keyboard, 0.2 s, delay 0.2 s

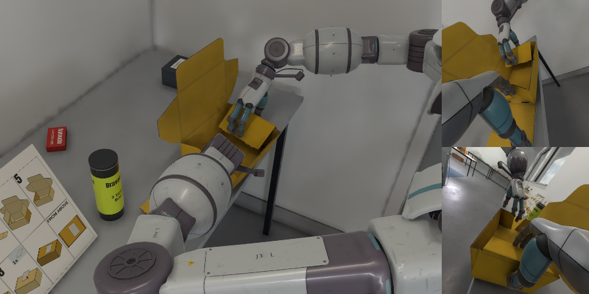R 119 923 1187, -14 98 -16, -64 -21 -74, 73, tips 15 9 153, 31 98 155, 6 107 156. L 23 926 939, -14 99 8, -2 8 -100, 118, tips 21 13 152, 30 -119 156, 5 -131 154. Base. Camera 1810, 3 65 76, 100 -4 0

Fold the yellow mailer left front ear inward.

R> d1 f2 w1 x16 L> index 0 -5 -2
